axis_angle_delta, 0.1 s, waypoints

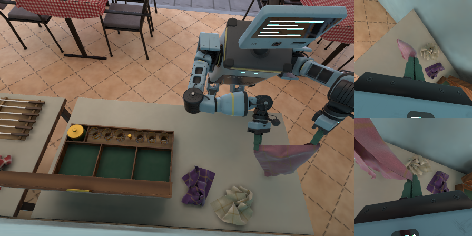R 584 -13 231, 79 2 -61, 35 -83 43, 2. L 610 134 400, 37 4 -93, 56 -81 19, 2. Base. Camera 918 -418 1022, -50 3 -86, -5 100 6

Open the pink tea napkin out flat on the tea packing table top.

right position: 0.5 -1.6 1.1; rotation: -0.67 0.40 0.62 7.5; gripper: 0.0
left position: 0.1 0.2 -0.4; rotation: 0.32 -0.01 -0.95 16.0; gripper: 0.0
base: 0.0 0.0 0.0
